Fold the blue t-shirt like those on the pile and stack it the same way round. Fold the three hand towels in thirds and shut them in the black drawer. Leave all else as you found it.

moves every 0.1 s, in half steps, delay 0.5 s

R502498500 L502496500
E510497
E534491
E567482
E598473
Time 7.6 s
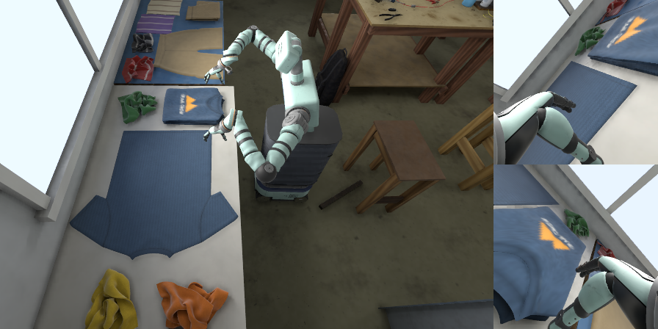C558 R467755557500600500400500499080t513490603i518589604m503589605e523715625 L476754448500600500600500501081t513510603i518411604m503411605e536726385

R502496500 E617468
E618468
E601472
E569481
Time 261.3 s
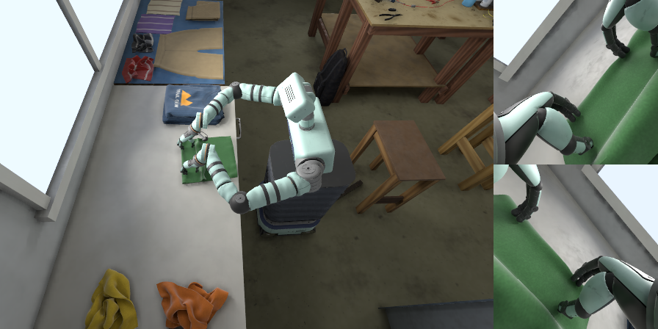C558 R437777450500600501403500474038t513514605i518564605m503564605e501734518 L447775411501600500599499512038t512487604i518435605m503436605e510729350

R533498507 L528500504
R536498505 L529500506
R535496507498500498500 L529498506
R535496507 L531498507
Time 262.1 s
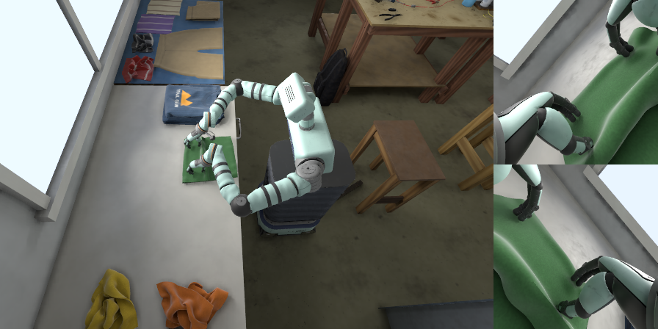C558 R447777452500600501403500474038t513514605i518564605m503565605e504734525 L455776412500600501599500512038t512486604i518435605m503436605e512729347

R540498506 L537498508
R540498504 L535498507
R540498506 L536498505
R537498508 L538498506
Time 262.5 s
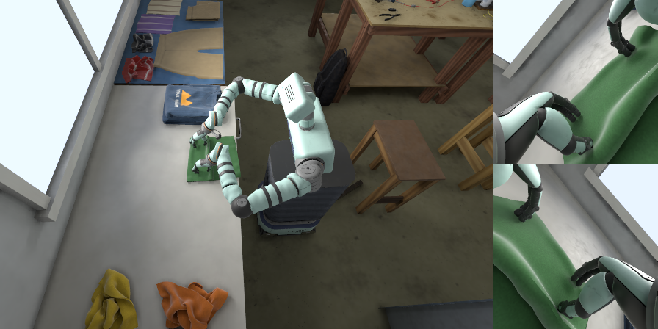C558 R454777454500600500403500474038t513514605i518564605m503565605e506734529 L462776413500600501599500512038t512486604i518435605m503436605e512729346

R537500508 L538498504
R535498509 L536496501
R533494511500502500500 L536492499500498500500
R530490515500504500500 L535488497500496500500
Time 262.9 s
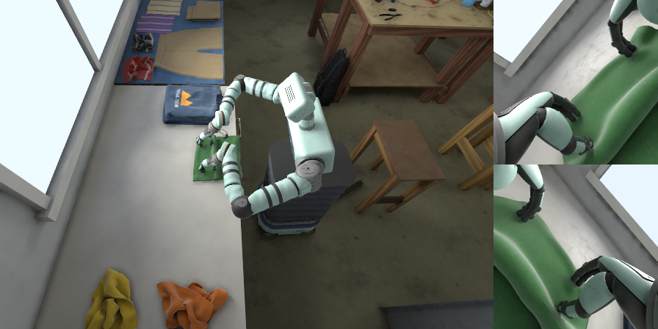C558 R463777455500600500403500474038t513514605i518564605m503565605e508733533 L469776415500600501599500512038t512486604i518435605m503436605e512728345

R528484516 L535484495500496500500
R526480518502504498500 L535482495500496500500
R525480520 L535482493500494498500
R524482518500502500500 L533482493
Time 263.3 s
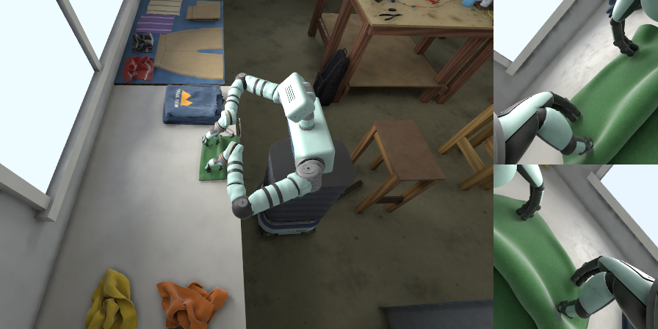C558 R471777457500600500403500474038t513514605i518564605m503565605e510733537 L477776416500600501599500512038t513486604i518435605m503436605e513727345

R524484516 L531484493498498500500
R522484515500502500500 L529486492498498502500
R522486515500502502500 L527486492
R522486513500502502500 L526486492500498500500
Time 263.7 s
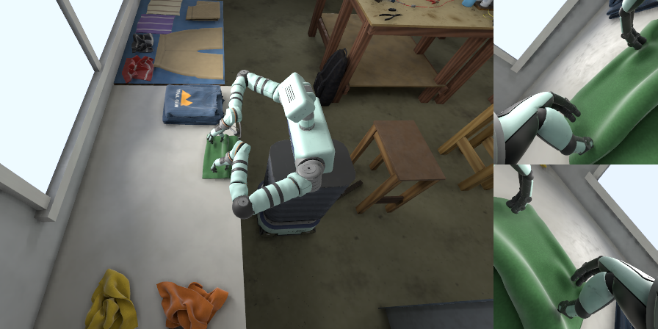C558 R477774461500600500403500477038t513514605i518564605m504565605e513729541 L486773415500600501599500515038t513486604i518435605m503436605e513723343

R520486513 L524486491500498502500
R515488508 L519490493
L510494498
R502496500
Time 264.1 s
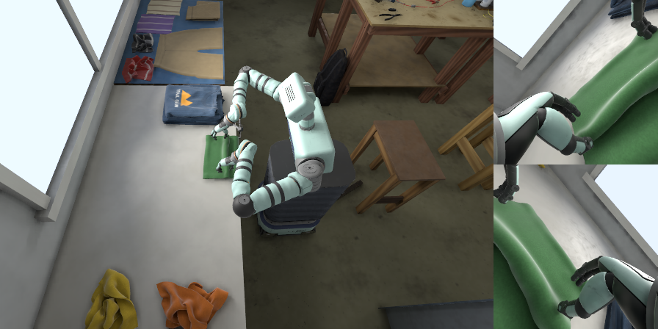C558 R482771465500600500402500478038t513514605i518564605m504565605e516726545 L492771413499600501598501518038t513486604i518435605m503436605e513718343

hold
hold
hold
R510502498500506500500t500502500i500499500 L492502499500504498500t500498500i500501500
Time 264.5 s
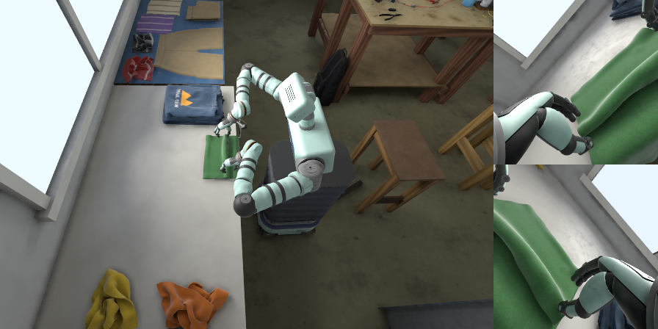C558 R485769468499600499402499479038t513514605i518564605m504565605e517724547 L496769412498600500598502518038t513486604i518435605m503436605e514716342

R517508496502512500500t500510499i500495500m500497500 L482506499500508498500t501490499i500506499m500503500
R515512496502514498500t500504499i500498500m500499500 L480510499500510498500t500496500i500502500m500501500
R512516498500514498500t501510498i500493499m500496499 L482514497500512498500t501490498i500507499m500504499e511540483
R510518498500510500500t500496500i500501500m500499500 L490518499500510500500t500503500i500499500m500500501
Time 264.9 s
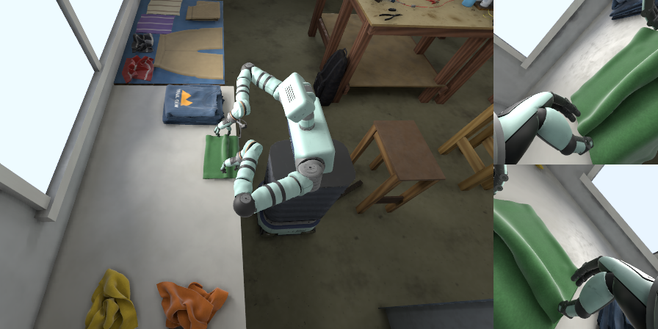C558 R485769468499600499402499479038t513514605i518564605m504565605e518724547 L496769412498600500598502518038t513486604i518435605m503436605e514716342

R508520499502506500500m500500501 L496520497m500500501
R504522501m500501501 L500522498502502500500t499506501
R500520500500502500500 L500520500
R502510500 L502512500
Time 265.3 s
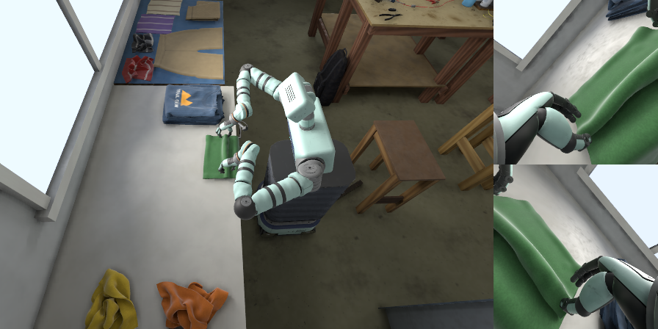C558 R487771467500600500401500486030t513520604i518561605m504563605e516725545 L493770412500600500599500514030t513481604i518439605m503437605e515719340

hold
R502500500m500501500
Lm500499499
Ri500501500 Li500499500
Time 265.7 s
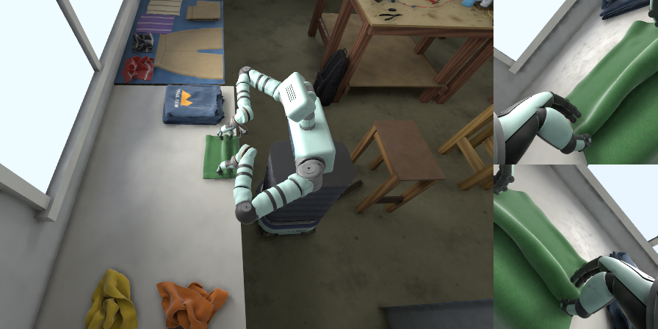C558 R489776467500600501400500491032t513517604i518562605m504562606e515728544 L491775411501600501600499509032t513483604i518438605m503438606e516726338

Li500499501
Rt500502500i500498500m500498500 Lt500497500i500501500m500502500
Rt500504500i500496500m500496500 Lt500495500i500504500m500504501
Li500505500
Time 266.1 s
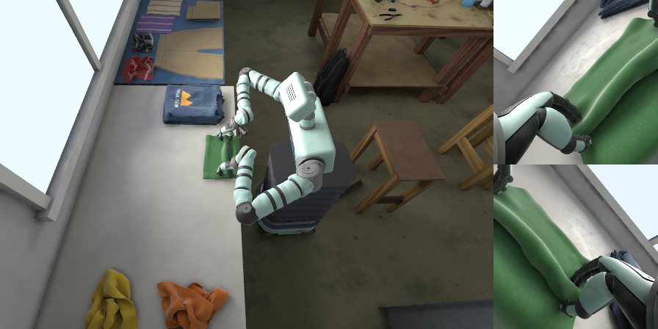C558 R488778467500600501400500492033t513516604i518562605m504562605e515729544 L491777411500600501600500508034t513484604i518438605m503438605e516727338

Rt500504500i500496500m500496500 Lt500496500m500504500
Rt500503500i500496500m500496500 Lt500496500i500504500m500505500
Rt500503500i500496500m500496500 Li500505500m500505500
Rt500503500i500496500m500496500 Lt500496500i500505500m500505500
Rt500503500i500496500m500496500 Lt500496500i500505500m500505500
Rt500504500i500496500m500496500 Lt500496500i500506500m500505500
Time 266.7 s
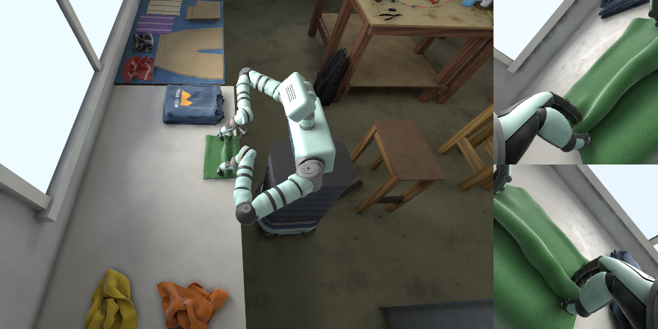C558 R488778467500600501400500492027t513519604i518559605m504559605e515729544 L491777411500600501600499509026t513480604i518441605m503441605e516727338

Ri500495500m500496500 Lt500495500i500506500m500505500
Rt500504500i500495500m500496500 Lt500495500i500507500m500505500
Rt499504500i500495500m500496500 Lt500495500i500507499m500505500
Rt499504500i500495500m500496501 Lt501494500i500508499m500505500
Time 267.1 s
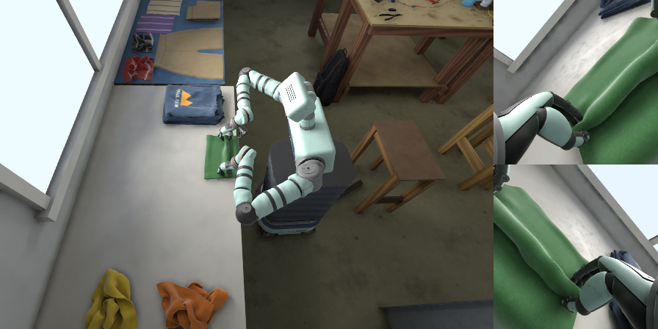C558 R488778467500600501400500492020t513522604i518555605m504555605e515729544 L491777411500600501600499508019t513477605i518445606m503446605e516727338

Rt500505500i500494500m500496501 Lt501493500i500507499m500505500
Rt500506500i500493500m500495500 Lt501492499i500507498m500506499
Rt500502499i500492498m500499499 Lt501496499i500508498m500507499
R500492500i500491497m500499499 L500492500i499503499m500507499
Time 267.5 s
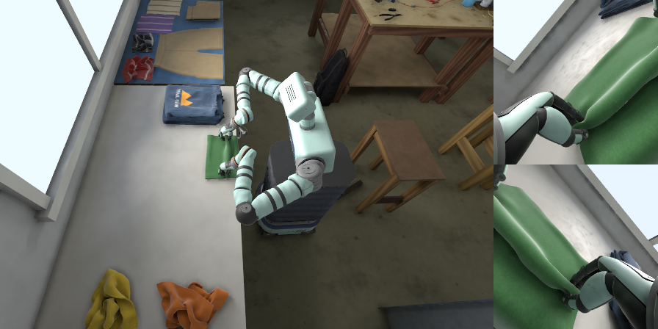C558 R488778467500600500400500492011t513526604i518550605m504550605e515729544 L491777411500600501600499508009t512473605i518451606m503451605e516727338

R496478499t501519494i499488495m500494497 L496478499t500492498m501502499
R490466499t503532487i498484492m500490496 L494466499t502478493i498510496m501505497
R484460498500498498500t505541479i497480488m501488494 L490458499498500500500t504465485i498519491m501509494
R478458497500498500500 L486458498t506459477i497525486m501513492
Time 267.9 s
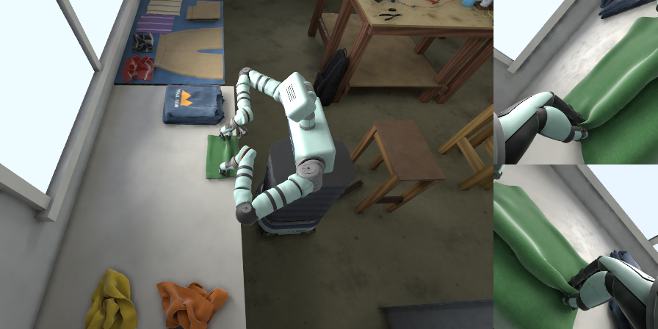C558 R488778467500600501400500492009t513525606i518545606m504548606e515729544 L491777411500600501600499509004t513473606i519456606m503456606e516727338

R474460496i497478487 L480460497500500502500
R474464498499500504500 L476464498499500504500
R472468498 L474468498499500504500
R472470498499500504500 L474470496499500504500
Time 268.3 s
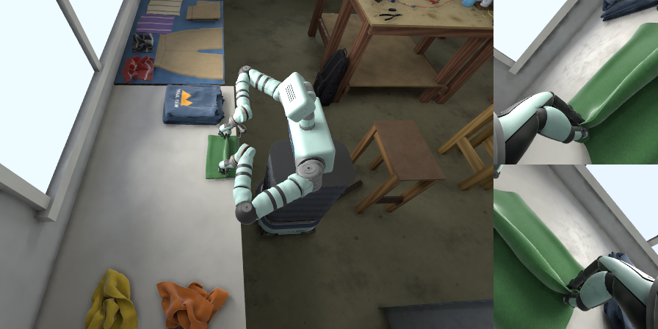C558 R486773467500600501400500492002t513528605i518541605m503544604e515727544 L490772411501600501600499509002t512471606i518457606m503457606e516724338

R472474496m497490495 L474472496499500504500t505462478
R481480495 L482480497
R492490497500500502500
L500496498
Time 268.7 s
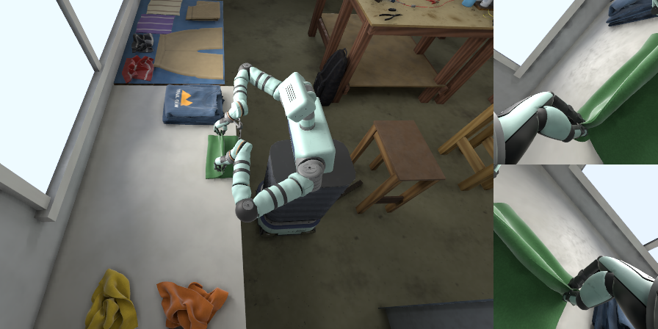C558 R480765467499600500400499491001t514529605i518541605m507544604e514722543 L484764411500600500600500509000t513469605i518458606m503457606e516719338

hold
hold
hold
hold
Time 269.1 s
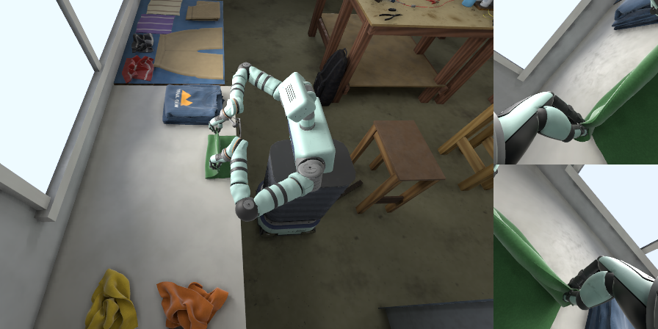C558 R475761466498600500400498491001t514529605i518541605m506544604e513720542 L479760410498600499600502509000t513469605i518458606m503457606e516717339

hold
hold
R500494500 L500496500502500502500
R488488500500500502500 L488492498
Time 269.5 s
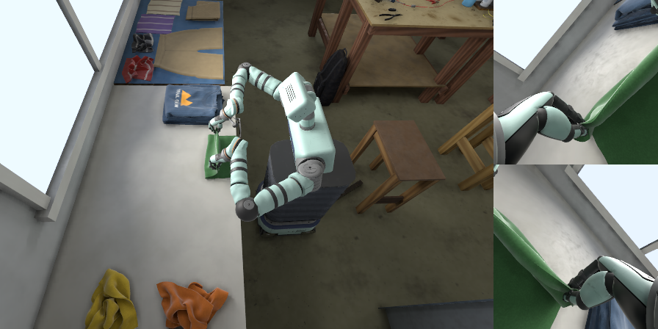C558 R475761466497600500400497491001t514529605i518541605m505544604e513720542 L479760410498600500600502509000t513469605i518458606m503457606e516717338

R472484498 L474486498500500502500
R464482497499500504500 L464482497499500504500
R460480496 L460482494
R458480496499500504500 L460484494501500506500
R458482496499500506500 L456484496
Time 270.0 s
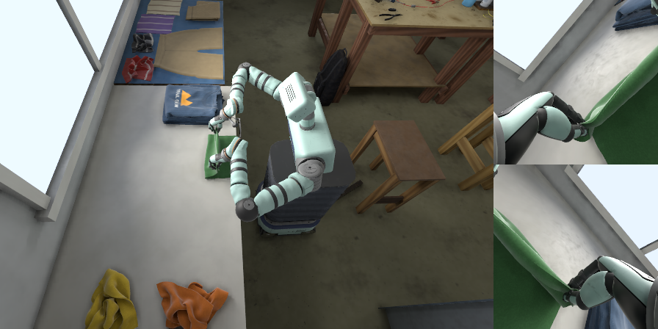C558 R474760466497600500400497491001t514529605i518541605m505544604e513720542 L478759410497600500600503508000t513469605i518458606m503457606e516717338

R454486497499500506500 L454486495499500506500
R450492499499500506500 L452490495499500506500
R450496497499500506500 L448494494501500506500
R450496495499500506500 L446498494501500506500
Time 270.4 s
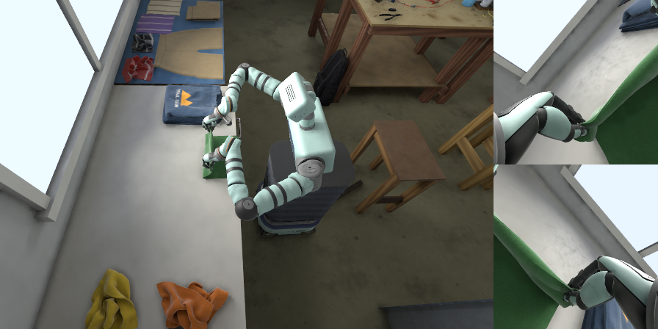C558 R465757465495600500400495491001t514529605i518541605m505544604e511720540 L470756410495600500600505509000t513469605i518458606m503457606e516717339

R448496494499500506500 L446500494499500506500
R448498496499500506500 L448502494499500508500
R446500496499500508500 L448504494501500508500
R446502494499500508500 L446504494501500506500
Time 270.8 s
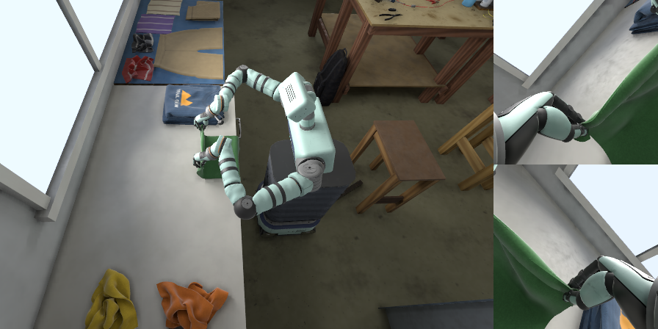C558 R454755465492600499401492491001t514529605i518541605m505544604e509721537 L459755409492600500599508509000t513469605i518458606m503457606e515719341

R446504494499500506500 L444502494499500506500
R446504494499500506500 L447502492499500508500
R448502494499500508500 L447502492499500508500
R450502495501500508500 L446502494501500508500
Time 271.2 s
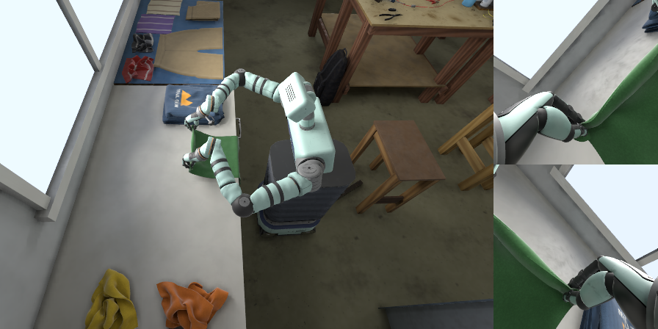C558 R442755464489599499401489491001t514529605i518541605m505544604e506724532 L447755408488599500599512509000t513469605i518458606m503457606e513721344

R450502495501500508500 L448502494501500508500
R451504493499500510500 L450504495499500510500
R453504493499500510500 L452504495499500510500
R454506495499500508500 L454504495499500508500
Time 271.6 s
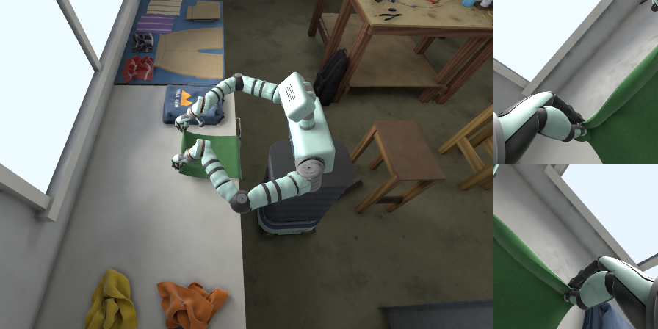C558 R430757462485599498402485491001t514529605i518541605m505544604e503726526 L434757406485599499598515509000t513469605i518458606m503457606e511724349

R456506496499500508500 L458504496499500508500
R460506496499500510500 L460504496501500510500
R464506499499500508500 L464504497501500510500
R470504500501500506500m499489494 L470502498
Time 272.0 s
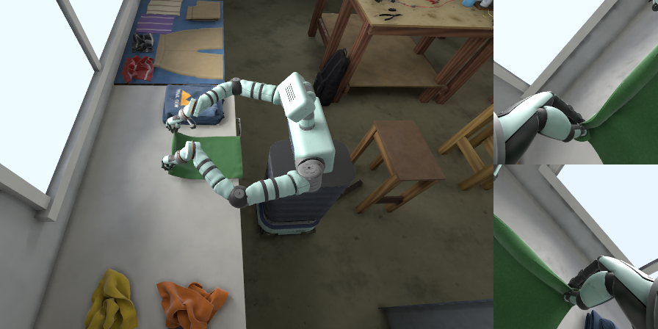C558 R416759461479598498403479491001t514529605i518541605m506544604e500729517 L420759405479598499597521509000t513469605i518458606m503457606e508726357

R484500500 L484500498499500504500
R496498499499500504500 L498496500
hold
hold
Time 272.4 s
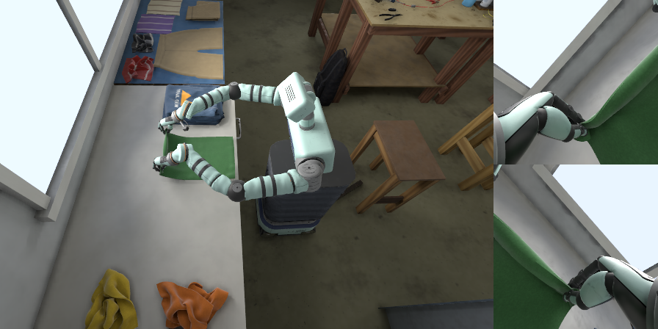C558 R407761460475597497404475491001t514529605i518542605m506545605e498730510 L411760404474597499596526509000t513469605i518458606m503457606e506727364

hold
R504496501
L504498499
hold
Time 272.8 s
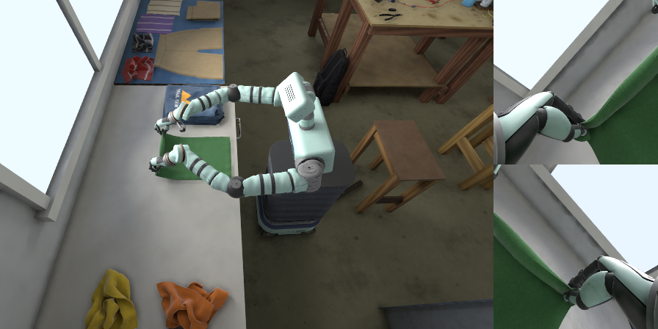C558 R404761460473596497404473491001t514529605i518542605m507544604e498730508 L408761404473596499596527509000t513469605i518458606m503457606e506727366

hold
hold
R516486500501500494500 L516486500501500496500
R528476500502502488500 L528476500499502490500
R536474499500502486500e499480506 L536472499500502486500
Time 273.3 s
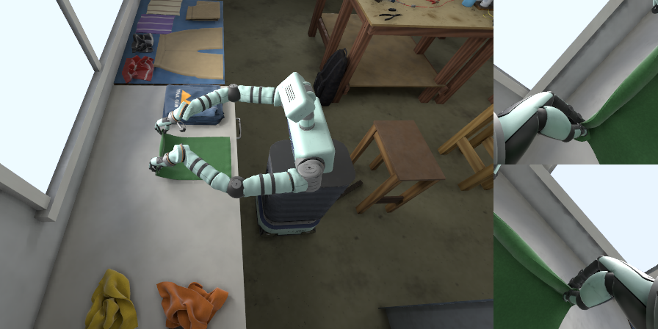C558 R404761460472596497404472491001t514529605i518542605m507544604e498730508 L408761404472596499596528509000t513469605i518458606m503457606e506727366

R540478500500500486500 L540474502500500484500
R542482500500500484500 L542478502500500484500
R542484500503500482500 L546484505501500482500
R546486501503500480500 L550488503501500480500e501486490
R552490504501500478500 L552492504503500478500
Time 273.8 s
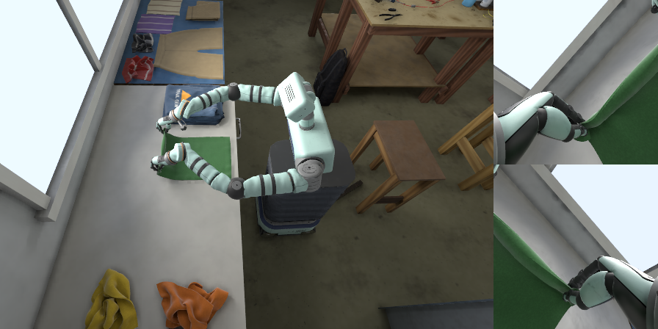C558 R408758460478597498403478492001t514529605i518542605m507544604e498729509 L412758404477597499597523508000t513469605i518458606m503457606e506726364

R554494504501500478500 L552494504503500478500
R554498504501500478500 L554496506501500478500
R552504504501500478500 L552502506501500478500
R552510504501500478500 L552510506501500480500
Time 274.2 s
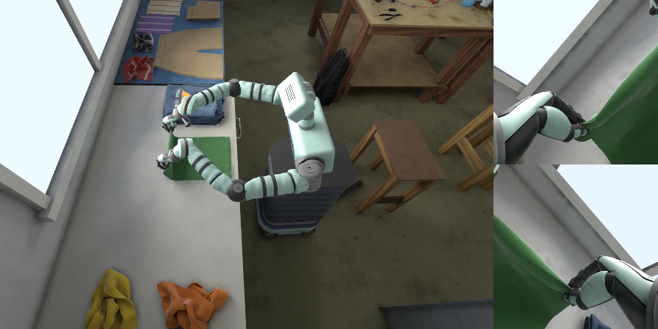C558 R418755460491600499401491492001t514529605i518541605m507544604e499725514 L423754405491600499599509508000t513469605i518458606m503457606e507723360

R550518505503500480500 L550518503503500482500
R548522505503500482500 L548520503503500482500
R542524502501500482500 L542522502501500480500
R538524502501500482500 L538524502501500482500
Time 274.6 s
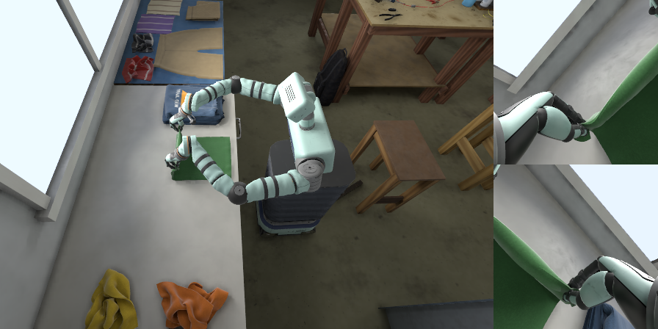C558 R428755461505600500400505492001t514529605i518541605m507544604e500723517 L432754406505600501600495508000t513469605i518458606m503457606e508721357

R534528503501500482500 L534528503502500484500
R530530502502498484500 L530528502502500484500
R526528502502500486500 L526528502502500486500
R522526501500500488500 L522526501500500488500
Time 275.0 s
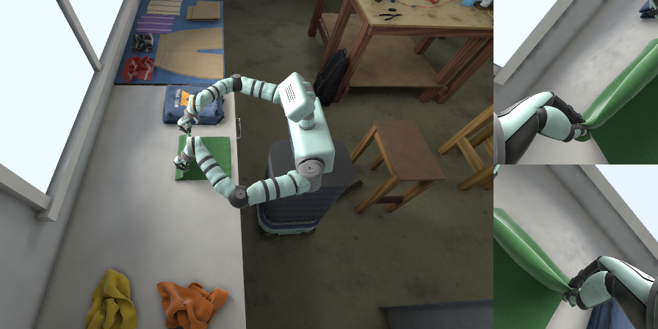C558 R440760462520598501402520492001t514529605i518541605m507544604e501724521 L444760407520598502598480508000t513469605i518458606m503457606e509722353

R514516500 L514514500
R506502501500500498500 L506502501500500498500
R502496500
hold
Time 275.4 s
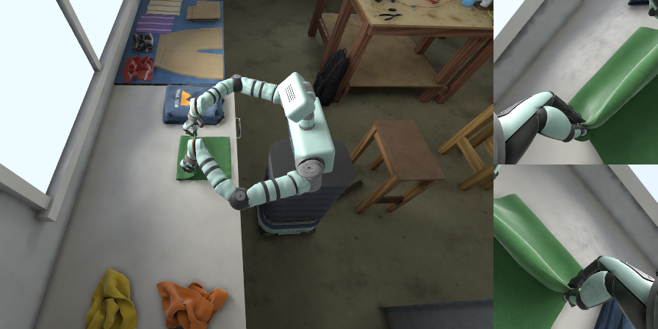C558 R446766463530595502405530492001t514529605i518541605m507544604e501725522 L450765407530595503595470508000t513469605i518458606m503457606e509724352

hold
hold
hold
Rt502527487i498486492m497495497 Lt503472486i498515492m501506495
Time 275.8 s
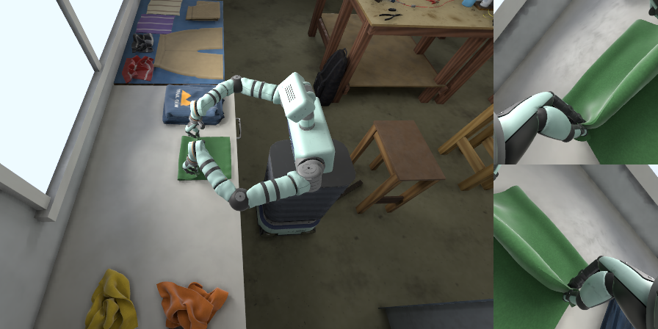C558 R448769463534594502406534492001t514529605i518541605m507544604e502727522 L452769408534594503594466508000t513469605i518458606m503457606e509726352

Rt500504497i500507500m497509501 Lt501497497i500491501m500490500
Rt499485500i500522501m498519502 Lt500517499i500479500m500478499
Rt499480500i500524499m498522501 Lt500522499i500477499
Rt499481500i499520499 Lt500521500i499481498m500485499
Rt500491500i500509499m499507500 Lt500510500i500492499m500494500
Rt500498500i500502500 Lt500502500i500498500
hold
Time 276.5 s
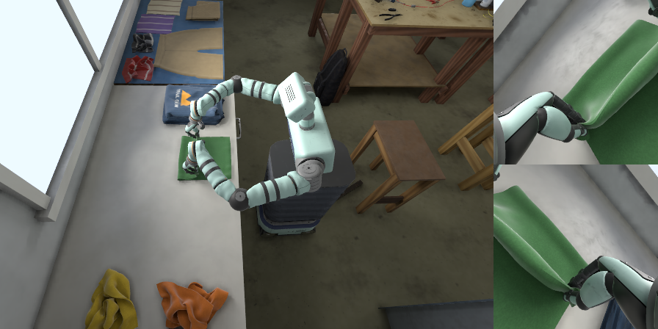C558 R448769463534594502406534492003t514530604i518544605m505547604e502727522 L452769408534594503594466508002t513468605i518455606m504453605e509726352

hold
hold
hold
hold
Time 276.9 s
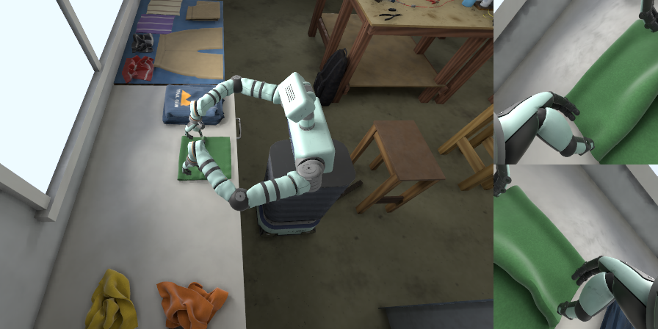C558 R448769463534594502406534492045t513511604i518568605m503568605e502727522 L452769408534594503594466508045t513490604i518432605m504433605e509726352

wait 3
R518480503501500506500t500501500i500499500m500498500 L516482498499500506500t500496500i500504500m500504500
R531466507500500514500t500510499i500494500m500497499 L533466499500500514500t500490500i500506500m500503500
R543464510500500516500t500503500i500498500m500498500 L546466501500498516500t500498500i500502500
R551472510500498516500t500507500i500495500m500497500 L553474500498498516500t500493500i500504500m500503500
R558480507498498516500t501517496i500488498m500492499 L561484501498500516500t500502500i500500501m500501500
R564484503498500516500t500502500i500498500m500499500 L566490502500500516500i500500501
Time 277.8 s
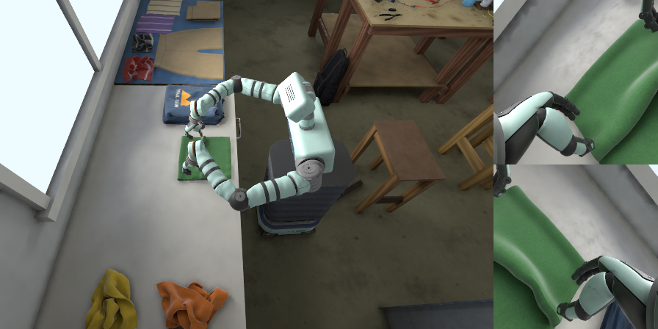C558 R448769463534594502406534492044t513511604i518568605m503568605e502727522 L452768408533594503594466508044t513489604i518432605m504432605e509726352

R572488505498500514500t500493501i500504500 L570492502500500514500i500499500
R574492507500500514500 L570492502498500514500
R570498508500500514500 L568496502498500514500
R566504508498500512500 L566502502498500512500
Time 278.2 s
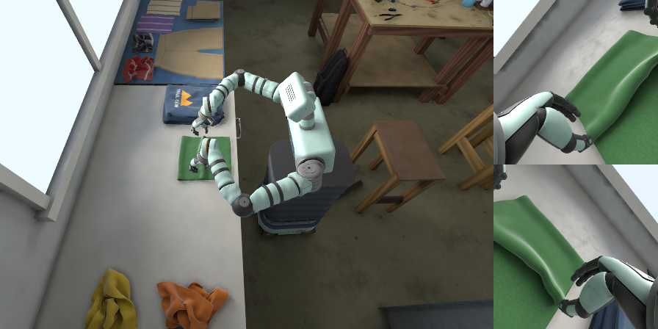C558 R459763465519598502402520491027t513522604i518560605m503563605e507723533 L464762408519598502598481509032t513482604i518437605m504437605e514722343

R562512505499500510500 L562512503499500510500
R558520505499500510500 L560518503499500510500
R552522504499500508500 L554522504499500508500
R546522503501500506500 L546522505499500506500
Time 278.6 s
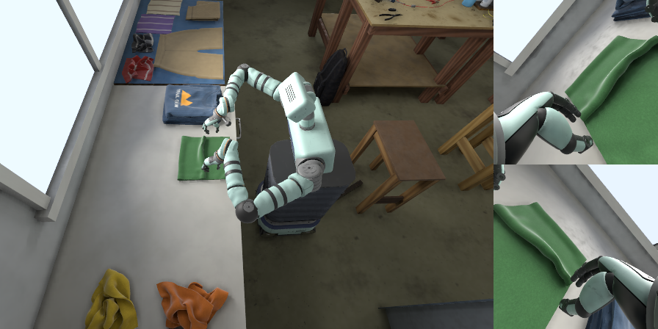C558 R472761466508600501401509491034t513516604i518563605m503564605e511721539 L477761408508600501599492509036t513485604i518437606m504436605e516720338

R528512502501500504500 L528514502499500504500
hold
hold
hold
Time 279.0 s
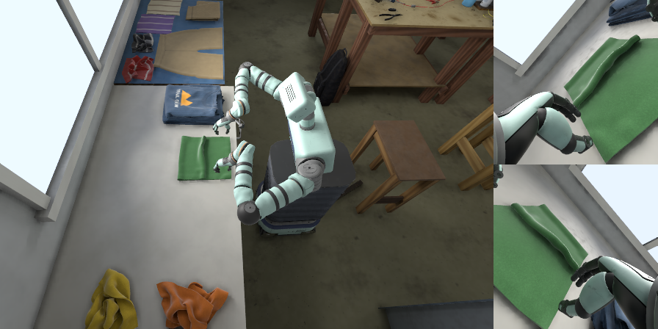C558 R486766467499600500400499491036t513515605i518564605m503564605e515722545 L491766409499600500600501509036t513485604i518436605m504436605e517719336

hold
hold
R502498500e500518500
Re500532500
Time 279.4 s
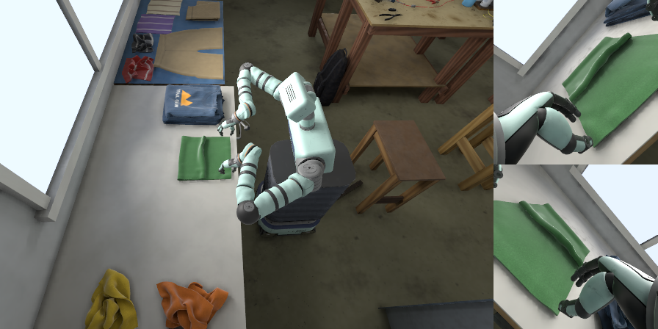C558 R489768468497600500400497491036t513515605i518564605m503564605e515723545 L494768409497600500600503509036t513485604i518436605m504436605e517719337

R504500499t500504500i500498500m500497500e500534498 L504498501t500497500i500504500m500503500
R512506500i500496500m500496500e502526500 L510502501t500495500m500501500
R521512493500498502500e501548492 L516508502500500502500t501484497i500511498m500505499
R526516478501492504500t500509499i500496500e510658461 L518514503t500498500i500502500m500501500
R517518496500500502500t500501500i500499500e552744435 L514518502500500502500t501489497i500507498m500505499
